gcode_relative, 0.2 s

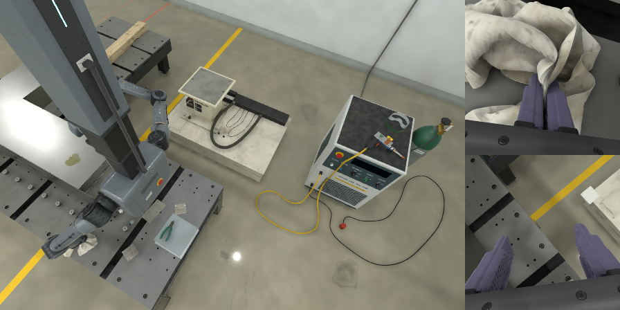R 625 -481 544, 46 -27 -85, -50 -86 0, 75. L 430 392 22, 50 5 -87, 10 -99 0, 8. Base. Camera -654 328 1944, 19 -49 -85, -89 -46 6

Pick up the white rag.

T2 G91 G1 X-0.5 Y-0.3 Z0.3 A0.0 B0.0 C0.0 S4.1
